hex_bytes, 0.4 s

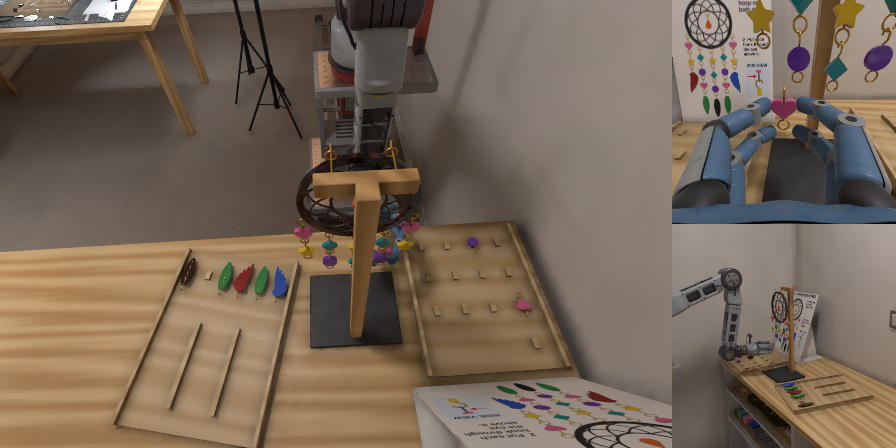R 81 589 319, 8 5 -100, -100 -1 -8, 25, tips 18 -20 146, 18 21 147, -18 17 145, -18 -17 146. Base. Camera 1551, -2 83 56, 100 2 0

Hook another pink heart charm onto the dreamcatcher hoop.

83A8AC8A77C5881812EB680080080080080C80B800800800800800800800800800
